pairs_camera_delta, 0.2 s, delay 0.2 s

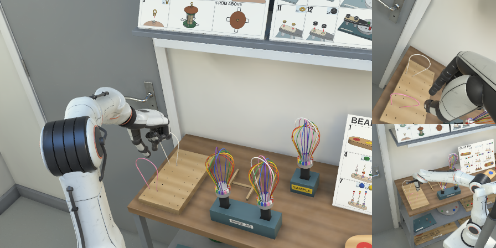R -115 81 1469, 15 81 57, 60 -53 60, 3, tips 22 49 176, 22 83 179, 9 62 105, -14 57 93, -31 55 84. Base. Camera 1098, -14 -81 -57

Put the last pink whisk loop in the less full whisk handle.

position x=-27 y=+11 z=+28 rotation rx=+0.3 ry=-3.2 rz=-1.4 grip=-1 thumb thumb_x=+0 thumb_y=+0 thumb_z=+0 index index_x=+0 index_y=+0 index_z=+0 middle middle_x=+0 middle_y=+0 middle_z=+0 ring ring_x=+0 ring_y=+1 ring_z=+0 little little_x=+0 little_y=+0 little_z=+0 | base forward=+0 left=+0 turn_left=+0.0
